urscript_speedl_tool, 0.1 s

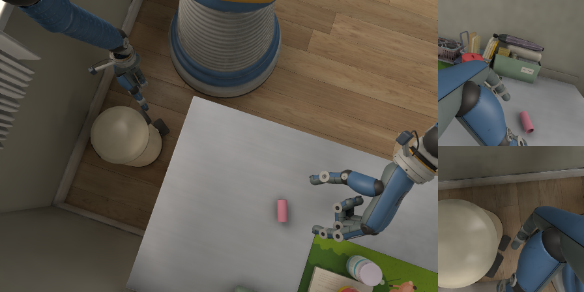R -318 1257 335, 36 64 -68, -41 77 50, 55, tips 26 19 198, 26 130 199, 11 70 119, -18 65 106. L 269 809 -61, -72 70 -1, -1 0 100, 67, tips 27 -11 198, 27 -139 200, 10 -70 120, -19 -64 106. Camera 1659, 1 99 12, 100 -1 0

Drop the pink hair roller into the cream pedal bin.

speedl(in_tool([0.012, 0.013, 0.136, 0.08, -0.03, 0.05]), a=5) # right
rq_move(164) # right
set_thumb([0.000, 0.000, 0.000]) # right
set_index([0.000, 0.000, 0.000]) # right
set_middle([0.000, 0.000, 0.000]) # right
set_ring([0.000, 0.000, 0.000]) # right
speedl(in_tool([0.000, 0.000, 0.000, 0.00, 0.00, 0.00]), a=5) # left
rq_move(132) # left
set_thumb([0.000, 0.000, 0.000]) # left
set_index([0.000, 0.000, 0.000]) # left
set_middle([0.000, 0.000, 0.000]) # left
set_ring([0.000, 0.000, 0.000]) # left
